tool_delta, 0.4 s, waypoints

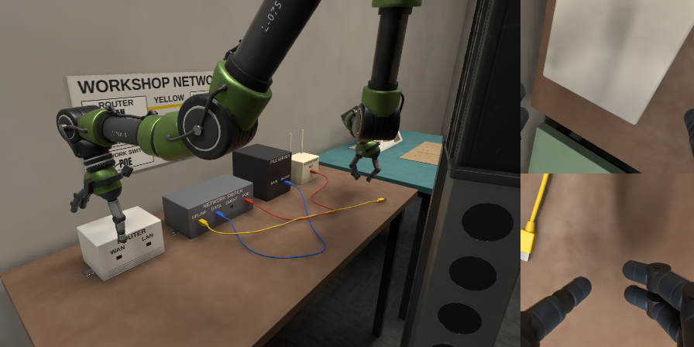R 411 437 1151, -1 100 7, -82 -5 57, 26, tips 0 -22 146, 12 21 147, -12 21 147. L -383 365 657, -30 94 15, 84 34 -42, 126, tips 0 75 145, 12 -74 147, -12 -74 147. Base. Camera 514, 0 35 94, 100 0 0

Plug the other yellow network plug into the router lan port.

R539418523503498553501t500500500i500500500m500500500 L500500500500500500500 B500500500
